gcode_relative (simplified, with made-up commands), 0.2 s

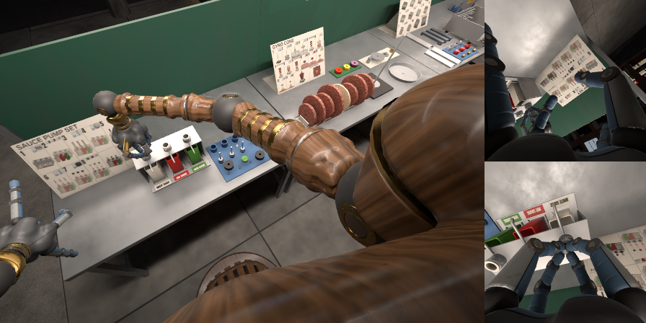R 755 109 1004, 0 0 -100, 86 50 0, 12, tips 0 -15 178, 16 0 178, 0 16 178, -15 0 178. L 570 440 1082, 75 2 -66, -3 100 0, 57, tips 0 39 179, 146 0 158, 0 -38 179, -145 0 158. Base. Camera 96 -28 1773, 45 -25 -86, -48 -88 0

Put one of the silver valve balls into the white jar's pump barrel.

T1 G91 G1 X-0.4 Y0.3 Z0.1 A0.0 B0.0 C0.0 S12.4
T1 M100 (thumb) 0.0 -3.5 1.2
T1 M100 (index) 5.0 -0.9 2.0
T1 M100 (middle) 0.0 4.3 1.5
T1 M100 (ring) -5.8 0.0 2.0
T2 G91 G1 X0.0 Y0.0 Z0.0 A0.0 B0.0 C0.0 S57.7
